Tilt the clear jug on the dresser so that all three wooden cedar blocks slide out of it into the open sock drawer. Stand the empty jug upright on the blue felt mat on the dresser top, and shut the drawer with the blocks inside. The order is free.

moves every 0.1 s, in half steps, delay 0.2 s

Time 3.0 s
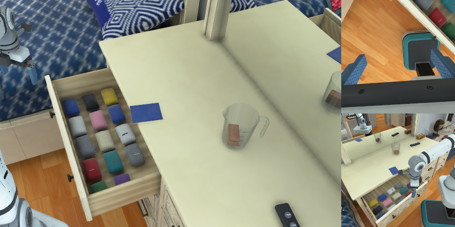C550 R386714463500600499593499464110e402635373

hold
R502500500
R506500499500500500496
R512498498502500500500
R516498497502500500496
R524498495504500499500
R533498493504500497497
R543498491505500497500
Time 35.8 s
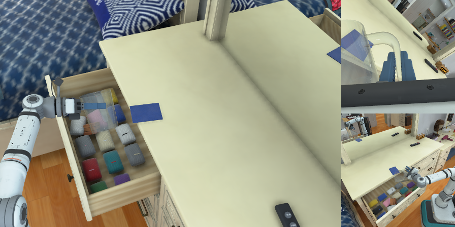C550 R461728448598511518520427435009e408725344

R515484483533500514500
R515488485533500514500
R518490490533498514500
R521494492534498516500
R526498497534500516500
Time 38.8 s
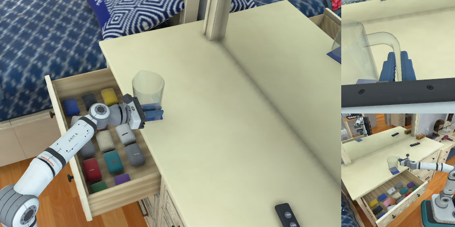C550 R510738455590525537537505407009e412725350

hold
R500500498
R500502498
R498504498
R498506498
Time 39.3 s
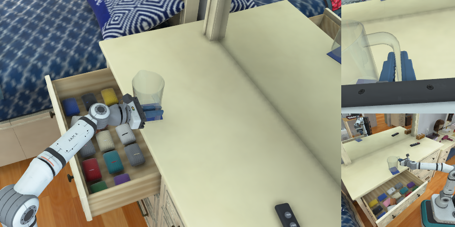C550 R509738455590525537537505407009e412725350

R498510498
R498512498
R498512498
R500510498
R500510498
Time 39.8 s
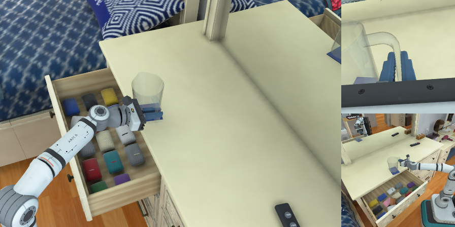C550 R509740454590525537537505407009e412725350

R500510498
R498506498
R498506500
hold
hold
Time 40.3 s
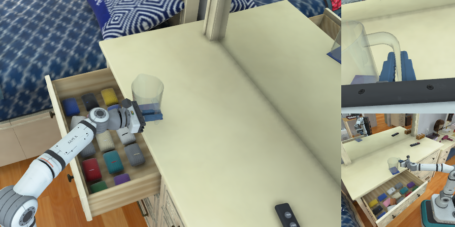C550 R509742454590524537536506407009e412725349

R498508502498498500519
hold
hold
R500506502
hold
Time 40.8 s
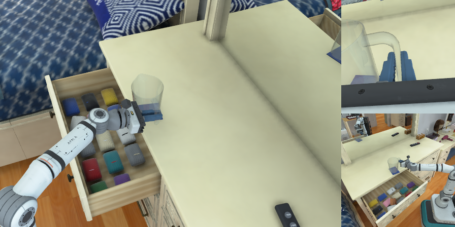C550 R509742453590523537537506407011e412725349

hold
hold
hold
R496498499
R493498497
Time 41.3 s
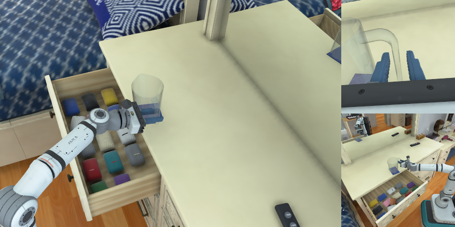C550 R509743454590524537537506407028e412725349

R487498495
R480496492498500500500
R473492487
R468490484
R462488483498500500500
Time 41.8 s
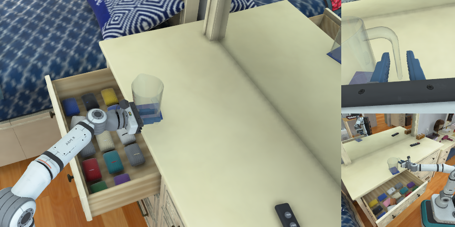C550 R506742453590524537537505407028e411725347

R454488483
R446484476496500499500
R440482476
R436482474496498501500
R433484473496498501500
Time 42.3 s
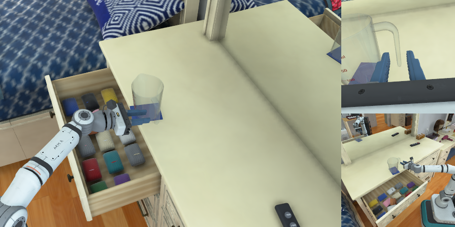C550 R496739448590525537537503407028e407725340

R429486474494498501500
R424490477495500503500
R420498480497500507500
R419502482498500509500
R420510486496500509500
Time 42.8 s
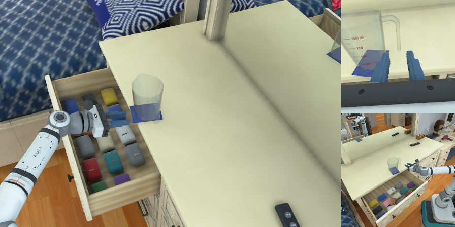C550 R478736441589527537538500408028e405725328

R420514490496500509500
R421518492496500509500
R423518493496500511500
R422520496496498511500
R420522496496498511500
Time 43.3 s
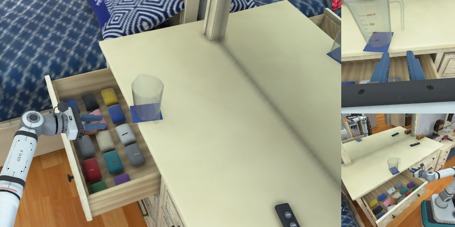C550 R457738438587534536538500408028e408726323

R420526498494500511500
R422526500494500511500
R427524501496500511500
R433522500496500511500
R445520501496500509500
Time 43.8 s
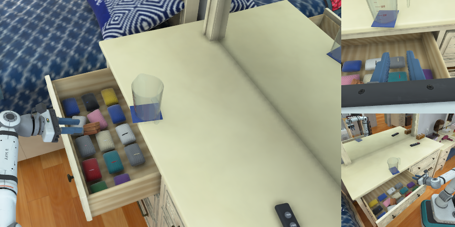C550 R437744436583543535539500408028e412726325

R457514501497500507500
R469510500
R480506500498500502500
R492504500
hold
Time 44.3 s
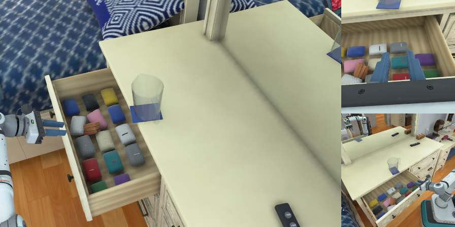C550 R423748436580549534539500408028e413725330

R500500500
hold
R498500500500500500472
R495504503
R489510504
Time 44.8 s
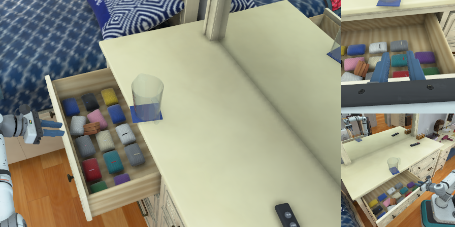C550 R422748436580550534539500408028e413725330

R481520508
R474530511
R465540519502500498500
R459548521
R455552521502500498500
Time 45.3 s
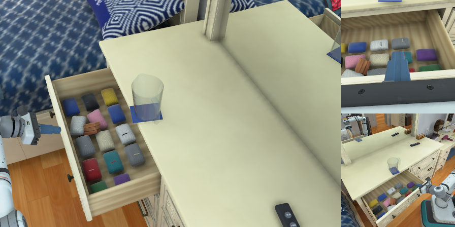C550 R419752438580550534539500408000e412725333

R455554521
R458558525502500498500
R461560526
R463560528500500498500
R463560530502500498500
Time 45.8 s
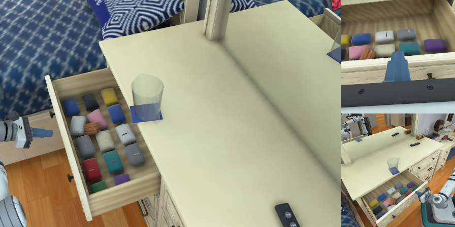C550 R408765443581548535539500408000e407724343

R470562531502500498500
R474562532502500498500
R478564533
R480566533502498498500
R488564533502498498500
